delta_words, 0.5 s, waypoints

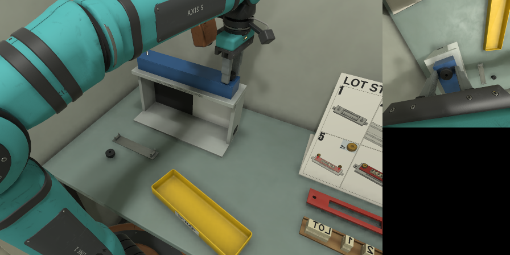R 111 378 598, 0 100 -1, -59 0 -81, 42. Camera 627, 1 69 72, 100 -2 0

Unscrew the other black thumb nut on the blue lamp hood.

R left 1 cw 60
